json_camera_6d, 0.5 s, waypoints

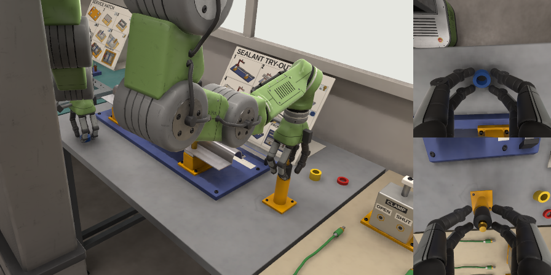R 210 84 1050, -5 87 48, 76 -28 59, 35, tips 18 -25 147, 18 25 147, -18 25 147, -18 -25 147. L -413 -9 1351, -5 87 49, -64 -41 66, 27, tips 18 22 146, 18 -21 146, -18 -20 146, -18 21 146. Base. Camera 693, 5 -87 -49
{"right": {"position": [0.210, 0.084, 1.050], "rotation": [-0.653, -0.398, 0.644, 0.755, -0.283, 0.591], "gripper": 0.035, "thumb": [0.018, -0.025, 0.147], "index": [0.018, 0.025, 0.147], "middle": [-0.018, 0.025, 0.147], "ring": [-0.018, -0.025, 0.147]}, "left": {"position": [-0.413, -0.009, 1.351], "rotation": [-0.770, 0.274, -0.576, -0.636, -0.405, 0.657], "gripper": 0.027, "thumb": [0.018, 0.022, 0.146], "index": [0.018, -0.021, 0.146], "middle": [-0.018, -0.020, 0.146], "ring": [-0.018, 0.021, 0.146]}, "base": [0.000, 0.000, 0.000]}

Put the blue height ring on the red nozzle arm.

{"right": {"position": [0.210, 0.083, 1.051], "rotation": [-0.653, -0.397, 0.645, 0.755, -0.282, 0.591], "gripper": 0.035, "thumb": [0.018, -0.025, 0.147], "index": [0.018, 0.026, 0.147], "middle": [-0.018, 0.025, 0.147], "ring": [-0.018, -0.025, 0.147]}, "left": {"position": [-0.412, -0.009, 1.354], "rotation": [-0.765, 0.279, -0.580, -0.642, -0.403, 0.653], "gripper": 0.031, "thumb": [0.018, 0.024, 0.147], "index": [0.018, -0.024, 0.146], "middle": [-0.018, -0.023, 0.147], "ring": [-0.018, 0.024, 0.146]}, "base": [0.000, 0.000, 0.000]}
